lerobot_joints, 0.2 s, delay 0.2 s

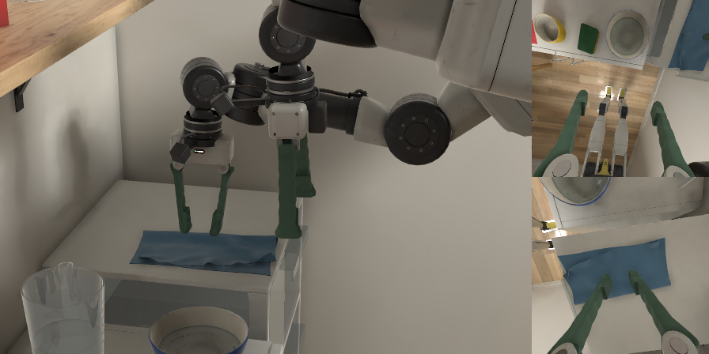R joints 66 -5 6 59 -20 -104 -72, 705 -230 934, 3 5 -100, 100 2 3, 35. L joints 121 1 -98 83 -84 15 172, 508 -1 1082, -6 0 -100, 0 -100 0, 124. Torso joints 522. Camera 351 1103 1582, 16 -91 -38, -98 -18 1
{"right_j1.pos": 66.1, "right_j2.pos": -5.1, "right_j3.pos": 5.8, "right_j4.pos": 59.2, "right_j5.pos": -20.4, "right_j6.pos": -103.8, "right_j7.pos": -72.2, "right_grip.pos": 28, "left_j1.pos": 121.0, "left_j2.pos": 0.5, "left_j3.pos": -98.2, "left_j4.pos": 83.0, "left_j5.pos": -83.6, "left_j6.pos": 15.1, "left_j7.pos": 172.3, "left_grip.pos": 100, "t1.pos": 522.1}

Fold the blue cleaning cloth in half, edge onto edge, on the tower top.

{"right_j1.pos": 65.8, "right_j2.pos": -4.7, "right_j3.pos": 4.4, "right_j4.pos": 59.0, "right_j5.pos": -23.5, "right_j6.pos": -105.2, "right_j7.pos": -75.4, "right_grip.pos": 28, "left_j1.pos": 121.0, "left_j2.pos": 0.5, "left_j3.pos": -98.2, "left_j4.pos": 83.0, "left_j5.pos": -83.7, "left_j6.pos": 15.0, "left_j7.pos": 172.4, "left_grip.pos": 100, "t1.pos": 522.1}
